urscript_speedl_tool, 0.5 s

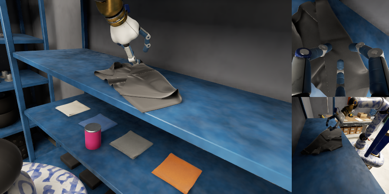R -19 101 625, 39 70 60, 81 4 -58, 44, tips 0 -30 146, 26 15 146, -26 15 146. Camera 1424, 4 39 92, 100 -10 0

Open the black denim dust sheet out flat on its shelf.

speedl(in_tool([-0.063, 0.084, -0.083, -0.10, 0.03, 0.34]), a=5)
rq_move(176)
set_thumb([0.000, 0.000, 0.000])
set_index([0.000, 0.000, 0.000])
set_middle([0.000, 0.000, 0.000])
